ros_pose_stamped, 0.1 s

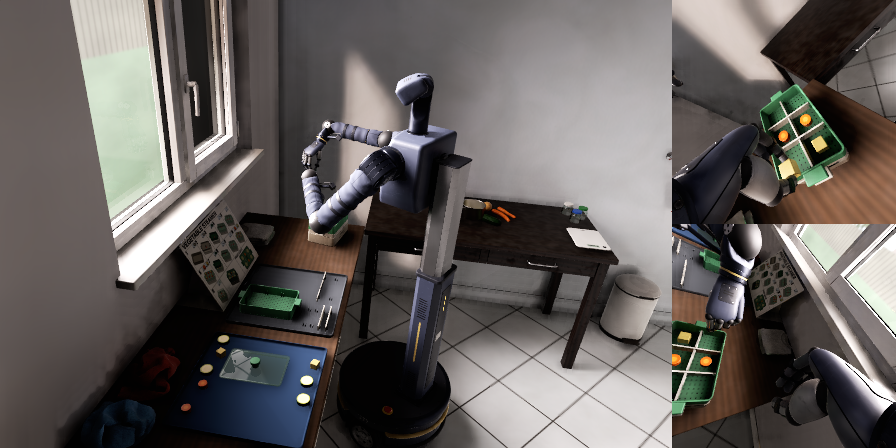R 681 -165 289, 0 0 -100, 22 98 0, 14, tips 15 32 125, 21 61 125, 4 61 126, -12 62 122, -28 63 109. L 511 -1 151, -5 14 -99, -33 93 15, 10, tips 16 -29 124, 16 -63 125, 6 -45 63, -10 -43 56, -22 -41 51. Base. Camera -734 1555 1119, 53 -72 -45, -79 -61 5
right_pose: {position: {x: 0.6813, y: -0.1653, z: 0.2885}, orientation: {x: -0.111, y: -0.994, z: 0.000, w: 0.000}}
right_gripper: {position: 0.0136}
right_thumb: {thumb_x: 0.0152, thumb_y: 0.0324, thumb_z: 0.1245}
right_index: {index_x: 0.0210, index_y: 0.0609, index_z: 0.1248}
right_middle: {middle_x: 0.0040, middle_y: 0.0612, middle_z: 0.1255}
right_ring: {ring_x: -0.0125, ring_y: 0.0615, ring_z: 0.1218}
right_little: {little_x: -0.0276, little_y: 0.0632, little_z: 0.1095}
left_pose: {position: {x: 0.5109, y: -0.0010, z: 0.1507}, orientation: {x: 0.167, y: -0.983, z: -0.075, w: 0.015}}
left_gripper: {position: 0.0100}
left_thumb: {thumb_x: 0.0158, thumb_y: -0.0289, thumb_z: 0.1238}
left_index: {index_x: 0.0156, index_y: -0.0626, index_z: 0.1250}
left_middle: {middle_x: 0.0063, middle_y: -0.0452, middle_z: 0.0627}
left_ring: {ring_x: -0.0101, ring_y: -0.0431, ring_z: 0.0561}
left_little: {little_x: -0.0222, little_y: -0.0415, little_z: 0.0508}
base: {forward: 0.0000, left: 0.0000, turn_left: 0.000}

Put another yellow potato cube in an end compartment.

right_pose: {position: {x: 0.6808, y: -0.1657, z: 0.2886}, orientation: {x: -0.111, y: -0.994, z: 0.000, w: 0.001}}
right_gripper: {position: 0.0133}
right_thumb: {thumb_x: 0.0151, thumb_y: 0.0328, thumb_z: 0.1240}
right_index: {index_x: 0.0210, index_y: 0.0610, index_z: 0.1248}
right_middle: {middle_x: 0.0040, middle_y: 0.0614, middle_z: 0.1255}
right_ring: {ring_x: -0.0125, ring_y: 0.0615, ring_z: 0.1219}
right_little: {little_x: -0.0275, little_y: 0.0632, little_z: 0.1095}
left_pose: {position: {x: 0.5237, y: -0.0168, z: 0.1455}, orientation: {x: 0.146, y: -0.987, z: -0.072, w: 0.010}}
left_gripper: {position: 0.0000}
left_thumb: {thumb_x: 0.0168, thumb_y: -0.0439, thumb_z: 0.1188}
left_index: {index_x: 0.0176, index_y: -0.0479, index_z: 0.1202}
left_middle: {middle_x: 0.0063, middle_y: -0.0450, middle_z: 0.0634}
left_ring: {ring_x: -0.0102, ring_y: -0.0433, ring_z: 0.0560}
left_little: {little_x: -0.0219, little_y: -0.0415, little_z: 0.0507}
base: {forward: 0.0000, left: 0.0001, turn_left: 0.000}
